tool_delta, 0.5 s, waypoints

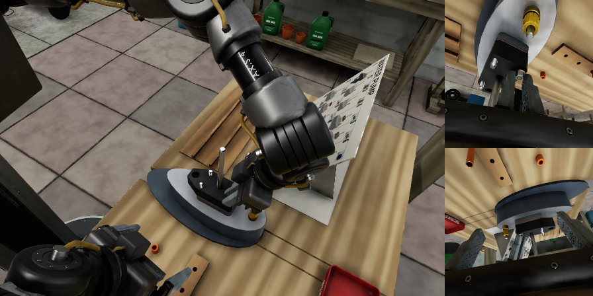R -85 476 158, 35 81 47, -80 0 60, 110. L 43 521 291, -46 88 10, -22 0 -98, 12. Base. Camera 1468, 4 77 63, 100 -5 0

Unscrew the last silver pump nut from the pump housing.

R500500500 L499501501488500478488 B500500500
